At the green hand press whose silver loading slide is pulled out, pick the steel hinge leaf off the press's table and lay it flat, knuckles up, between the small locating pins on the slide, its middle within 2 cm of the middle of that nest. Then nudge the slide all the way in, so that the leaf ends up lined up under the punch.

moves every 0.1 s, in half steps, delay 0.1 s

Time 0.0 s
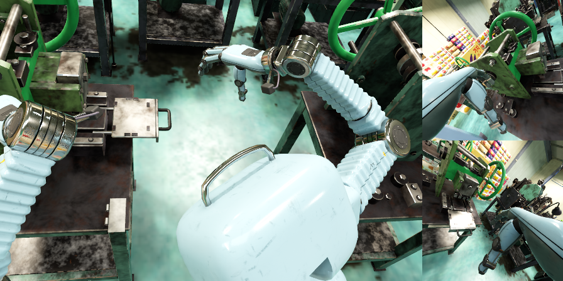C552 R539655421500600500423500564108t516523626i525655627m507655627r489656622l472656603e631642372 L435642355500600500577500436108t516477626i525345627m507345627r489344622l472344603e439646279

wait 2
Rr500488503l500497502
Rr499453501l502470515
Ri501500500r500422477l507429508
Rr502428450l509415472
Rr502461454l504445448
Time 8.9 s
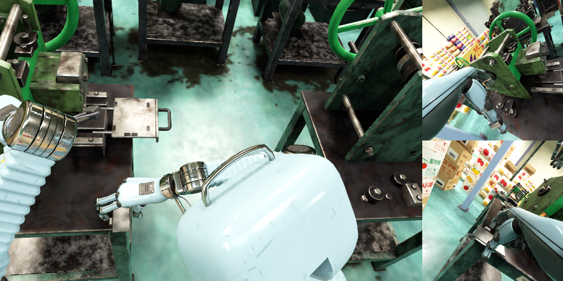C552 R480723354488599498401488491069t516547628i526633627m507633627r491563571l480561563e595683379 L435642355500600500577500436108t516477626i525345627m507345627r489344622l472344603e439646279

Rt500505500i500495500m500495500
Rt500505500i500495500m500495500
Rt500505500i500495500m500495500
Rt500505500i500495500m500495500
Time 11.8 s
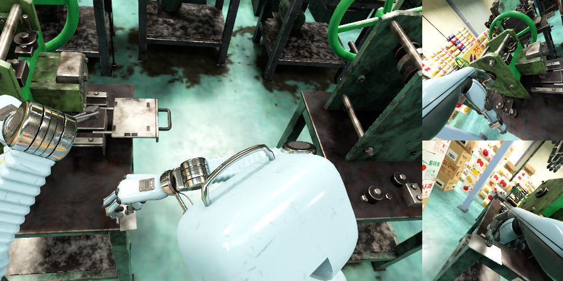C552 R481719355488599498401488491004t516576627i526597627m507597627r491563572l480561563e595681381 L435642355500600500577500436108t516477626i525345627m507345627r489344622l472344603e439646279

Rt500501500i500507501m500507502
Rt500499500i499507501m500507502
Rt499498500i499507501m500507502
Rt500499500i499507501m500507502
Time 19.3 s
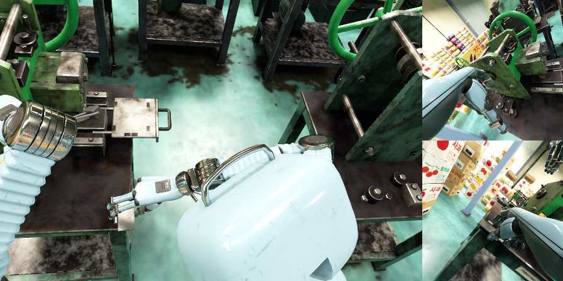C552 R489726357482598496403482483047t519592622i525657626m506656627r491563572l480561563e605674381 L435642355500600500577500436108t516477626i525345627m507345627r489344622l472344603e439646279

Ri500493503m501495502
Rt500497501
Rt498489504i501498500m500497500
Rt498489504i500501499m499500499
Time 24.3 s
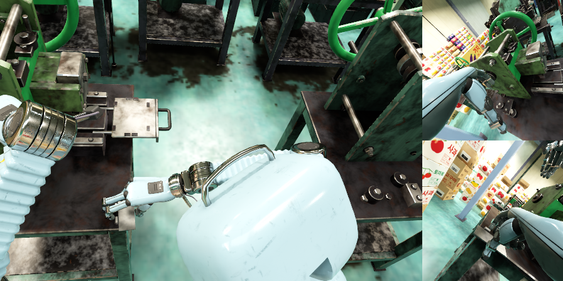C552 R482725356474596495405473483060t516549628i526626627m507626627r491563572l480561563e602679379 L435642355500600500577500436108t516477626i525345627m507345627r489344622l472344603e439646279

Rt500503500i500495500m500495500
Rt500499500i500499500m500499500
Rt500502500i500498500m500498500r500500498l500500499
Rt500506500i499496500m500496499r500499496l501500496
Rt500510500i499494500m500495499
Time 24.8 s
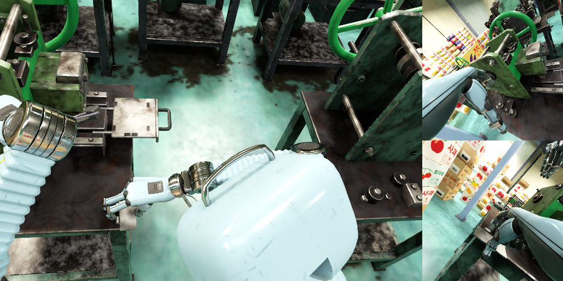C552 R482725356474596495405473483055t516551628i526623627m507622627r491563571l479561562e602679379 L435642355500600500577500436108t516477626i525345627m507345627r489344622l472344603e439646279

Rt500508500r500500496l501500496
Rt500509500i500493500m500493500r499500496l501500497
Rr499500496l501500497
Ri500492499m499494499r499500496l500500497
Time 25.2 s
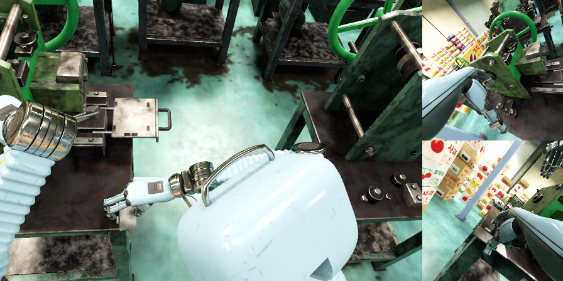C552 R482725356474596495405474483051t516553628i525622628m507620627r491563566l480561557e602679379 L435642355500600500577500436108t516477626i525345627m507345627r489344622l472344603e439646279

Rr500500496l500500497
hold
R498500499t501509500r500500497l500501497
R496498499
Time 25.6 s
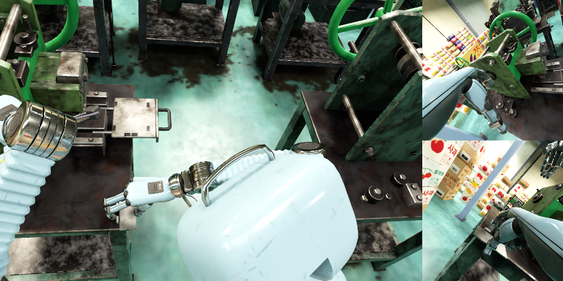C552 R482725356474596495405474483051t516553628i525622627m507620627r491562561l479561554e602679379 L435642355500600500577500436108t516477626i525345627m507345627r489344622l472344603e439646279

R494496501r499501498l500501498
R496494499
R494490498r500502498l500501499
R494488498
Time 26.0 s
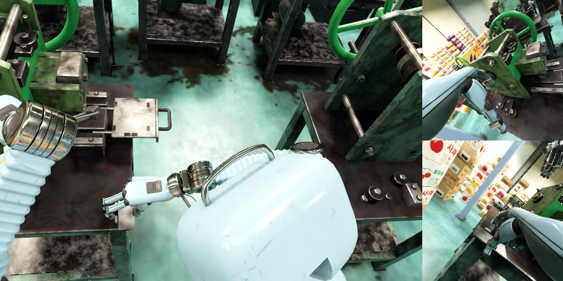C552 R481725356474596495405474483051t516553628i525622627m507620627r490563559l478562551e601680380 L435642355500600500577500436108t516477626i525345627m507345627r489344622l472344603e439646279

R496488499
R497488500
R500490500
R501492498
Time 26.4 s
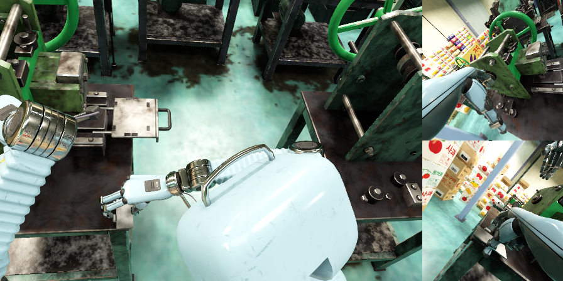C552 R480722356474596495405474483051t516553628i525622627m507620627r491564558l478563551e600679380 L435642355500600500577500436108t516477626i525345627m507345627r489344622l472344603e439646279

R500494497
hold
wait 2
R500496500
R500494500
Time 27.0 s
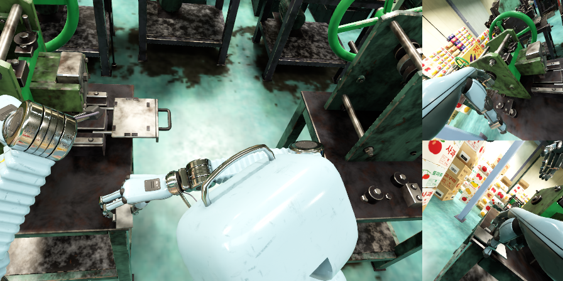C552 R480721356474596495405473483051t516553628i525622627m507620627r491564558l478563551e600679380 L435642355500600500577500436108t516477626i525345627m507345627r489344622l472344603e439646279

R497490500
R497486500500500497500
R497480500
R494476501501502498500
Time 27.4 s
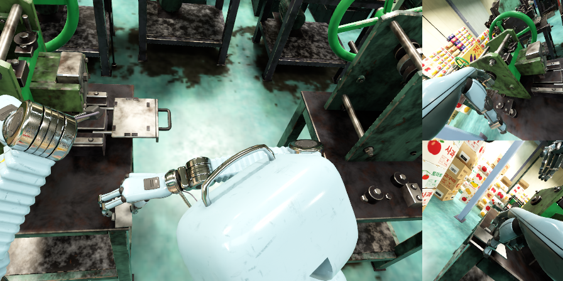C552 R479720356475597495405474483051t516553628i525622627m507620627r491564558l478563551e599678381 L435642355500600500577500436108t516477626i525345627m507345627r489344622l472344603e439646279

R493470502501502498500
R491466505
R492464509500500497500
R491460514501500496500
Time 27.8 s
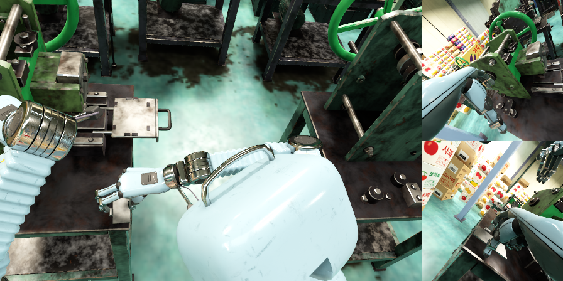C552 R478714357476597496404475484051t516553628i525622627m507620627r491564558l478563551e598677383 L435642355500600500577500436108t516477626i525345627m507345627r489344622l472344603e439646279

R490458518
R491458524500502497500
R492460532501502496500
R493464541501502496500
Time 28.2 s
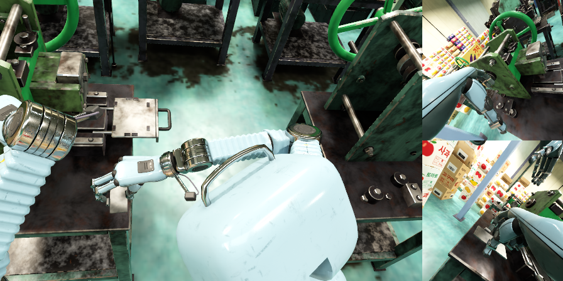C552 R476705361478598496404478485051t516553628i525622627m507620627r491564558l478563551e595670388 L435642355500600500577500436108t516477626i525345627m507345627r489344622l472344603e439646279

R493466546501502496500
R494470552501502496500
R496474556501500496500
R499478558501502496500
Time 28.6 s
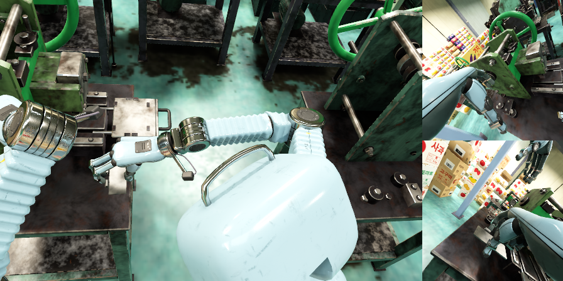C552 R475698371482598497403482486051t516553628i525622627m507620627r491564558l478563551e593660392 L435642355500600500577500436108t516477626i525345627m507345627r489344622l472344603e439646279

R499480561501502496500
R499484561501502496500
R499488564501502496500
R501492565501502496500
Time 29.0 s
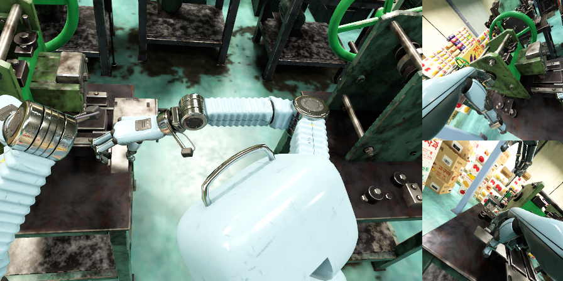C552 R475694384486599497402485487051t516553628i525622627m507620627r491564558l478563551e592652394 L435642355500600500577500436108t516477626i525345627m507345627r489344622l472344603e439646279

R502494564501502496500
R503496562502502494500
R505500561502502494500
R503500559501502496500
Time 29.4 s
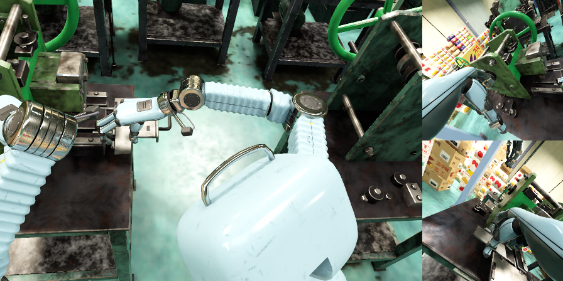C552 R475693398489599498401489487051t516553628i525622627m507620627r491564558l478563551e590651395 L435642355500600500577500436108t516477626i525345627m507345627r489344622l472344603e439646279

R503502557501502496500
R502504554503502497500
R503506549503502497500
R503508547501502496500
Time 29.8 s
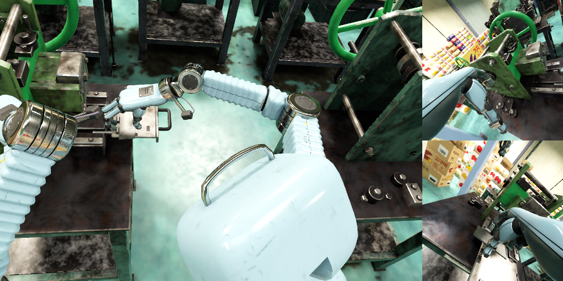C552 R476694411492600499401492488051t516553628i525622627m507620627r491564558l478563551e587653395 L435642355500600500577500436108t516477626i525345627m507345627r489344622l472344603e439646279

R503508544501502496500
R503508541503502497500
R504508537503502497500
R503512531
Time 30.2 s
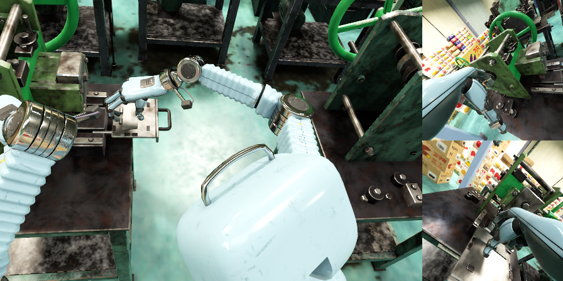C552 R477696421495600499401495489051t516553628i525622627m507620627r491564558l478563551e582655396 L435642355500600500577500436108t516477626i525345627m507345627r489344622l472344603e439646279

R501512527501502498500
R501508521501502498500
R500508516
R501508511501500498500
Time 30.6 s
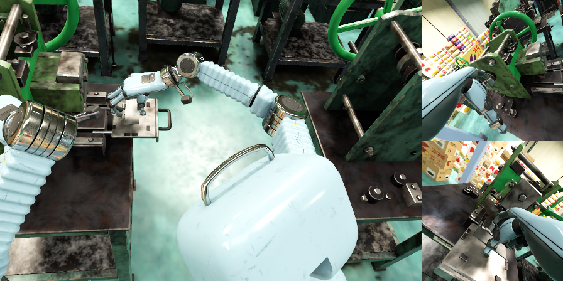C552 R477699427497600499401497490050t516553628i525622627m507620627r491564558l478563551e579656396 L435642355500600500577500436108t516477626i525345627m507345627r489344622l472344603e439646279

R502506507
R502504501501500498500t500507499i500494500m500494500r499501500
R501502498t500513497i500489499m500488499
R501496498t499507500i500495501m501496501r500499514l502498512
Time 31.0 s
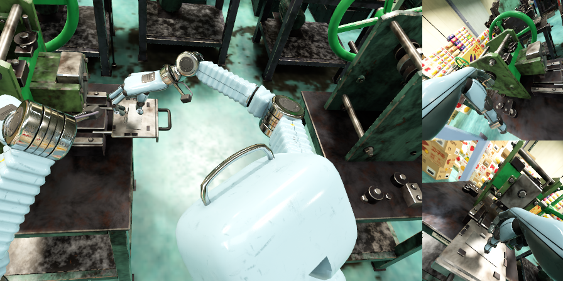C552 R477701429498600500401498490034t517563628i525613627m506614626r490564558l478563551e577657396 L435642355500600500577500436108t516477626i525345627m507345627r489344622l472344603e439646279

Rt500507499i500496501m500496501
Ri500496501m500496501
hold
Ri500495500m500495500
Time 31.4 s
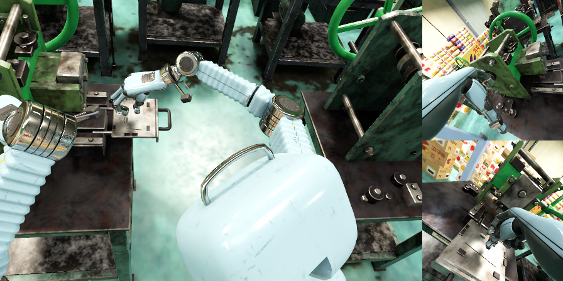C552 R477700429498600500401498490016t516573627i525605627m507605627r491563571l480561562e577657396 L435642355500600500577500436108t516477626i525345627m507345627r489344622l472344603e439646279

Ri500495500m500495500
Rt499499500i500495500m500495500
Rt499495502i500495500m500496500
Ri500495500m500496500
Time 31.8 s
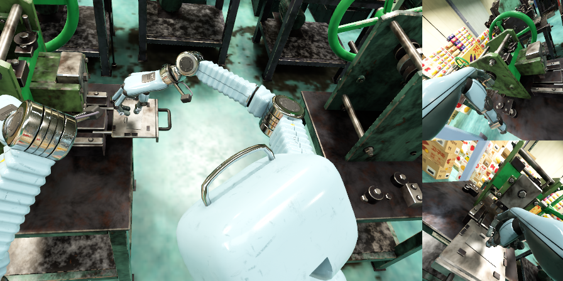C552 R477700429498600500401498490008t516574626i525599627m507599627r491564572l480561563e577657396 L435642355500600500577500436108t516477626i525345627m507345627r489344622l472344603e439646279

Ri500498500m500499500
Rt501504496i500499499m500499499r500500499l500500499
R501498498499500502500t500504497m500499499r500499498l500500498
R504496498i500503500m500502500
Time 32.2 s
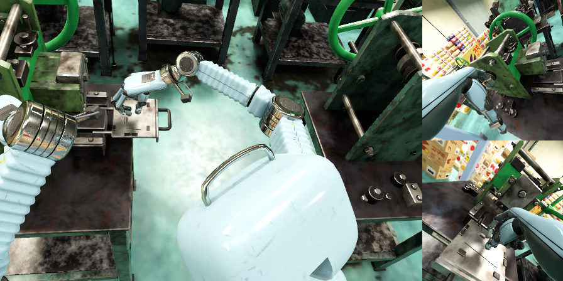C552 R477700429498600500401498490006t516572628i525595627m507596627r491564571l480561563e577657396 L435642355500600500577500436108t516477626i525345627m507345627r489344622l472344603e439646279

R506494499500500503500i500507501m500507501r500500501l501500500
R511490499500500503500t500499501i500509501m500509501l501500502
R520490501499500504500
R529488503499500507500
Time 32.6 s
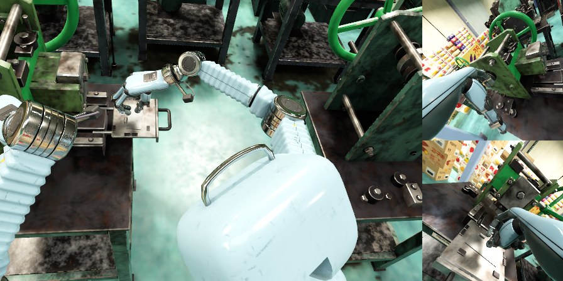C552 R478699429496600500401496490011t516574626i525601627m507602627r491563571l480561562e579657395 L435642355500600500577500436108t516477626i525345627m507345627r489344622l472344603e439646279

R534486502499500507500
R540488502498500509500
R544488503498500509500
R550492505500500510500
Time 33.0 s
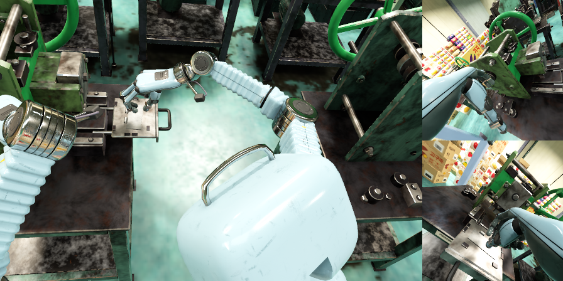C552 R485697430490600499401490490014t516574627i525604628m507605627r491563572l480561563e587657394 L435642355500600500577500436108t516477626i525345627m507345627r489344622l472344603e439646279

R556494504498500512500
R560498505498500512500
R563500505498500512500
R564506504497500510500
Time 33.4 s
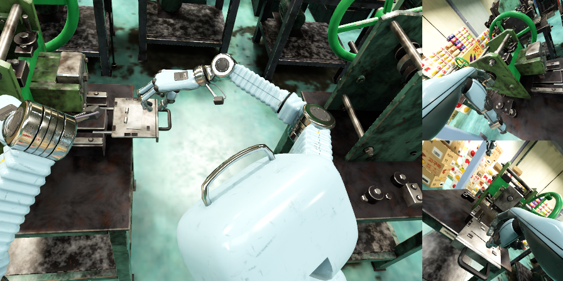C552 R497695431482598499402482491014t516574627i525604628m507605627r491563572l480561563e598658391 L435642355500600500577500436108t516477626i525345627m507345627r489344622l472344603e439646279

R564510504497500510500
R563516505497500510500e539514478
R562522507497500510500
R557530506498500509500
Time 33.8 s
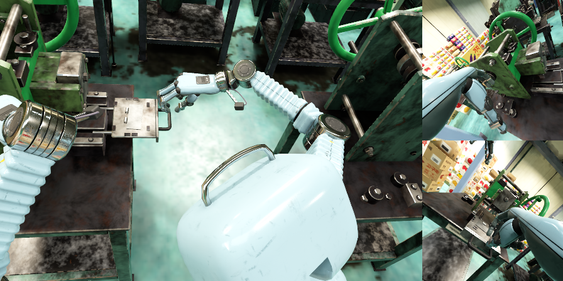C552 R510697432473596497404473492014t516574627i525604628m507605627r491563572l480561563e608660386 L435642355500600500577500436108t516477626i525345627m507345627r489344622l472344603e439646279

R549536504499500507500
R536542501498498506500
R524548502499498504500
R513548500500500503500
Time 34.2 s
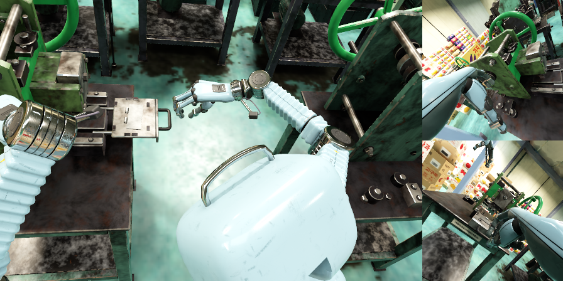C552 R521704433467594496406467491014t516574627i525604628m507605627r491563572l480561563e612667381 L435642355500600500577500436108t516477626i525345627m507345627r489344622l472344603e439646279

R501544498
R497538497e486514499
R494532498
R494526498500500500500
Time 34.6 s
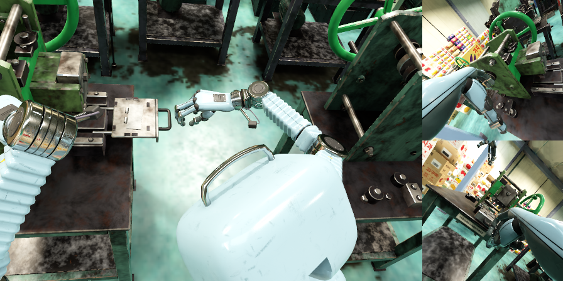C552 R522714433466594496407465491014t516574627i525604628m507605627r491563572l480561563e609673380 L435642355500600500577500436108t516477626i525345627m507345627r489344622l472344603e439645279

R494520498
R496512499
R498508499
hold
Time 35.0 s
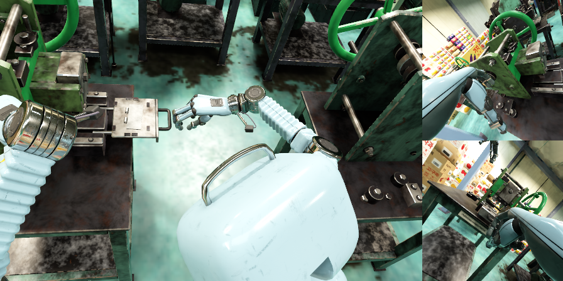C552 R521719433465594496407465491014t516574627i525604628m507605627r491563572l480561563e607675379 L435642355500600500577500436108t516477626i525345627m507345627r489344622l472344603e439645279

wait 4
R501498498
hold
hold
hold
R497498497
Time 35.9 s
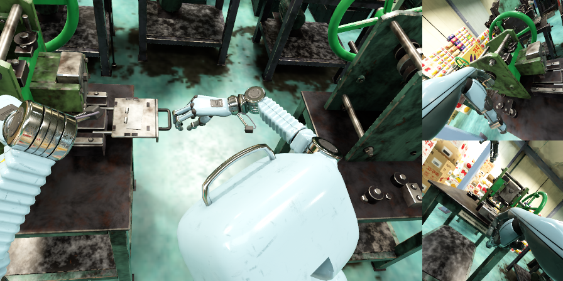C552 R521719433466594496407465491014t516574627i525604628m507605627r491563572l480561563e607675379 L435642355500600500577500436108t516477626i525345627m507345627r489344622l472344603e439645279

R494498498
R491498498
R488498498
R488498498
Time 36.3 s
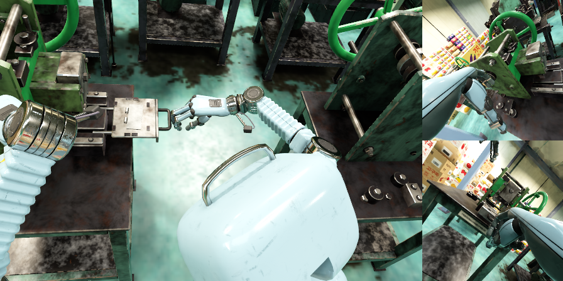C552 R519719433466594496407465491014t516574627i525604628m507605627r491563572l480561563e607675379 L435642355500600500577500436108t516477626i525345627m507345627r489344622l472344603e439645279

R488500498
R487500497
R487500497
R488500498
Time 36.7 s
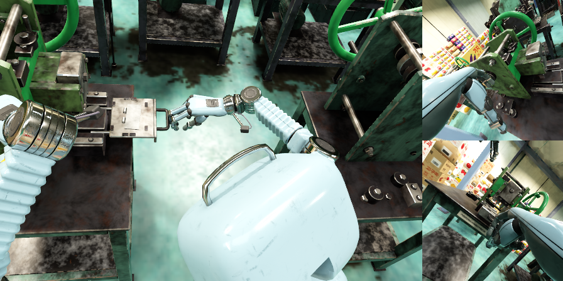C552 R517719433465594496407465491014t516574627i525604628m507604627r491563572l480561563e605676380 L435642355500600500577500436108t516477626i525345627m507345627r489344622l472344603e439645279

R488500498
R488500498
R487498497m501501500
R487498497
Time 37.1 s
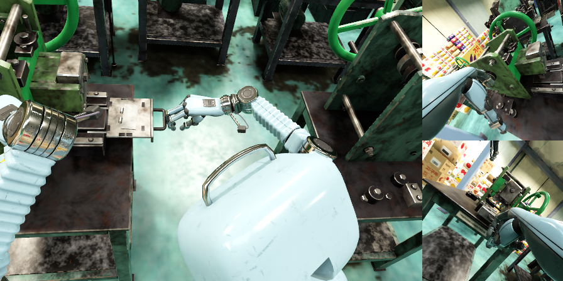C552 R515719432465594496407465491014t516574627i525604628m507604627r491563572l480561563e604676380 L435642355500600500577500436108t516477626i525345627m507345627r489344622l472344603e439645279

R487498497
R488500498
R490500497
R490500497
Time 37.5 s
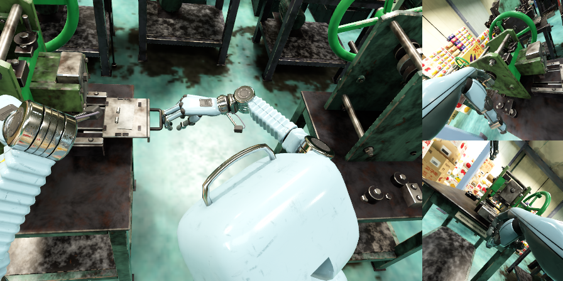C552 R512719432465594496407465491014t516574627i525604628m507604627r491563572l480561563e603676381 L435642355500600500577500436108t516477626i525345627m507345627r489344622l472344603e439645279

R488498498m499501501
R488498498
R488500498
R487500497m500501500
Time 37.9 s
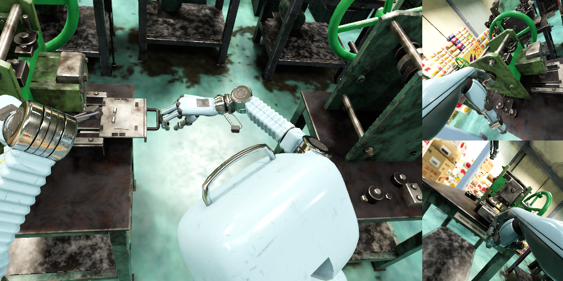C552 R509719432465594496407465491014t516574627i525604628m507605628r491563572l480561563e601677381 L435642355500600500577500436108t516477626i525345627m507345627r489344622l472344603e439645279

R487500497
R488500498
R488498498
R488498498
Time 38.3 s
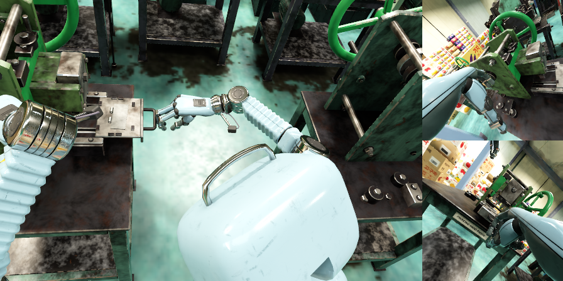C552 R507719432465594496407465491014t516574627i525604628m507605628r491563572l480561563e600677381 L435642355500600500577500436108t516477626i525345627m507345627r489344622l472344603e439645279

R487498497
R487498497e498496506
R488498498
R488500498
